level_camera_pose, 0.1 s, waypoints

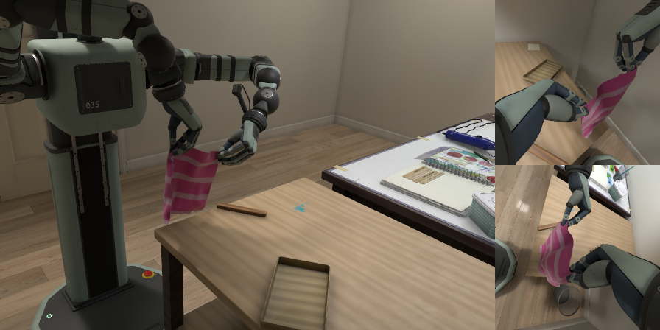R -137 309 804, -34 94 3, 94 34 8, 0, tips 10 33 105, 20 39 105, 4 43 107, -10 38 103. L -46 361 893, -81 54 -24, -41 -22 88, 0, tips 12 -34 105, 18 -42 105, 3 -37 105, -11 -38 102. Camera 544, 2 39 92, 100 -5 0
R466577451466594503594534508000t500500500i500500500m500500500r500500500 L488590473419554476459478588000t500500500i500500500m500500500r500500500

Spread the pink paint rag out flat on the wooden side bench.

R464579450465594503593535491000t505523490i496489495m500491495 L488589474422560481459474588000t503477490i498515493m502505497
